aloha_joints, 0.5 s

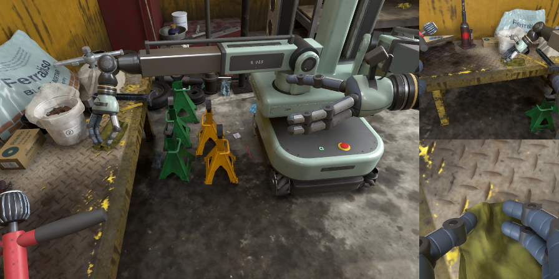R joints 83 94 246 37 -78 28, 283 -873 475, 62 -18 -76, -37 -93 -8, 25, tips 0 -21 145, 12 22 147, -12 20 146. L joints -29 106 244 76 -81 19, 540 -370 760, -27 -95 -18, -96 28 0, 126, tips 0 75 145, 12 -74 147, -12 -74 147. Torso joints 106. Camera 916 -546 1024, -73 3 -68, 8 100 -4
[-0.505, 1.857, 0.244, 1.335, -1.410, 0.325, 1.00, 0.000, 0.075, 0.145, 0.012, -0.074, 0.147, -0.012, -0.074, 0.147, 1.447, 1.641, 0.246, 0.650, -1.370, 0.486, 0.20, 0.000, -0.021, 0.145, 0.012, 0.022, 0.147, -0.012, 0.020, 0.146, 0.106]

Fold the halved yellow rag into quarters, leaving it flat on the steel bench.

[-0.506, 1.857, 0.244, 1.335, -1.410, 0.325, 1.00, 0.000, 0.075, 0.145, 0.012, -0.074, 0.147, -0.012, -0.074, 0.147, 1.404, 1.655, 0.234, 0.511, -1.319, 0.482, 0.20, 0.000, -0.021, 0.145, 0.012, 0.022, 0.147, -0.012, 0.021, 0.147, 0.106]
